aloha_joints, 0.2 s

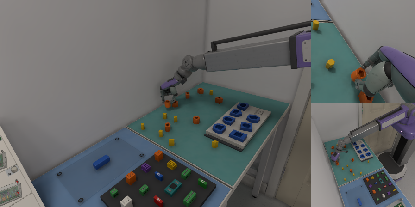R joints 2 74 278 24 -42 -40, 875 31 798, 0 0 -100, 91 42 0, 7, tips 15 29 121, 16 70 123, 7 32 75, -8 29 68, -17 30 59. Torso joints 706. Base. Camera 280 704 1272, 63 -62 -47, -72 -69 -6
[0.040, 1.294, 0.278, 0.412, -0.741, -0.700, 0.08, 0.015, 0.029, 0.121, 0.016, 0.070, 0.123, 0.007, 0.032, 0.075, -0.008, 0.029, 0.068, -0.017, 0.030, 0.059, 0.706, 0.000, 0.000, 0.000]

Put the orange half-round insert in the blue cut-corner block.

[0.040, 1.295, 0.277, 0.413, -0.742, -0.701, 0.00, 0.017, 0.047, 0.115, 0.018, 0.050, 0.119, 0.006, 0.032, 0.073, -0.008, 0.029, 0.065, -0.017, 0.031, 0.058, 0.706, 0.000, 0.000, 0.000]
